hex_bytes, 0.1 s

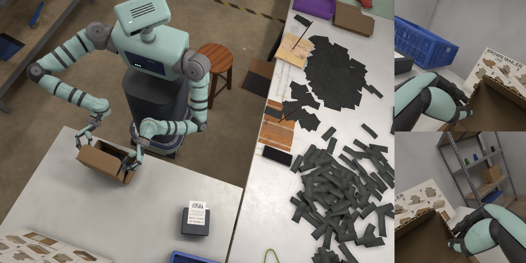R -390 1082 384, 26 30 -92, -96 1 -27, 8, tips 14 29 105, 18 50 107, 3 49 107. L -215 1081 313, -81 30 -50, -52 1 85, 8, tips 15 -30 105, 18 -51 107, 3 -49 106. Base. Camera 1992, 9 91 41, 100 -10 0

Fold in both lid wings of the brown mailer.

800800800800800800FFF800800800800800800800800800800800800800800800FFF7F580F801800800800800800800800800800
